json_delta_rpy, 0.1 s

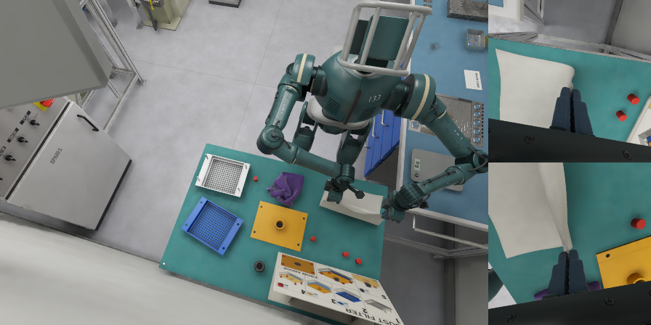R 417 27 110, 15 -1 -99, 99 -6 15, 2. L 431 253 111, 15 -1 -99, 99 -6 15, 2. Base. Camera 817 -179 1251, -37 -16 -91, -28 96 -5

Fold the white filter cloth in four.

{"right": {"position": {"x": -16.1, "y": 0.3, "z": -9.1}, "rotation": {"roll": -0.2, "pitch": -1.4, "yaw": 0.0}, "grip": 0.00}, "left": {"position": {"x": -16.0, "y": 1.3, "z": -8.3}, "rotation": {"roll": -0.1, "pitch": -1.6, "yaw": 0.0}, "grip": 0.00}}
